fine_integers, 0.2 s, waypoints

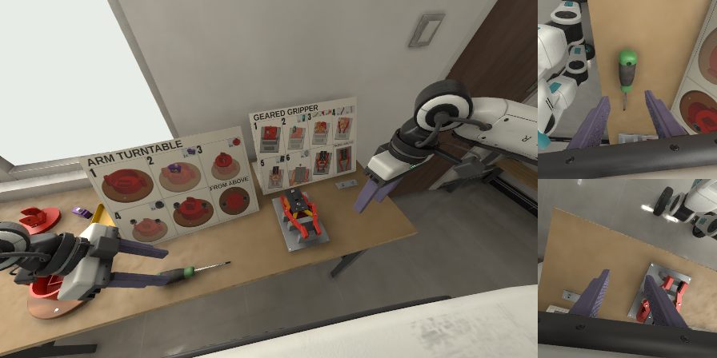R 362 -317 178, 0 0 -100, -29 96 0, 60. L 322 226 90, 4 -51 -86, 96 26 -11, 60. Base. Head -10 49. Camera 147 -14 568, 65 -12 -75, -17 -98 0
36152,-31728,17792,4663,-31066,-35,5978,32200,22561,9011,16333,21927,-5627,6005,0,0,0,-1754,8484

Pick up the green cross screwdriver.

36174,-31737,17769,4666,-31064,-31,5978,31783,21668,8085,17561,19838,-5730,6004,-1,-3,0,-1746,8484
